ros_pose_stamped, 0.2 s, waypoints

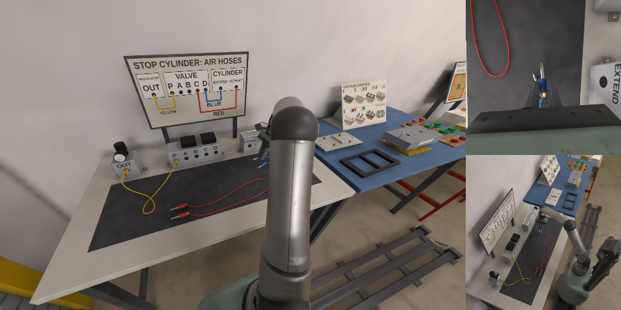R 534 -199 911, -4 34 -94, 99 11 0, 14. Base. Head -18 39. Camera 14 123 1398, 74 -25 -63, -32 -95 0
pose: {position: {x: 0.5344, y: -0.1995, z: 0.9109}, orientation: {x: -0.656, y: -0.735, z: -0.116, w: 0.129}}
gripper: {position: 0.0136}
base: {forward: 0.0000, left: 0.0000, turn_left: 0.000}
head: {pan: -0.323, tilt: 0.680}

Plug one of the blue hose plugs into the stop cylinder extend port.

pose: {position: {x: 0.5343, y: -0.1966, z: 0.9169}, orientation: {x: -0.746, y: -0.643, z: -0.131, w: 0.113}}
gripper: {position: 0.0008}
base: {forward: -0.0001, left: -0.0008, turn_left: 0.000}
head: {pan: -0.321, tilt: 0.680}
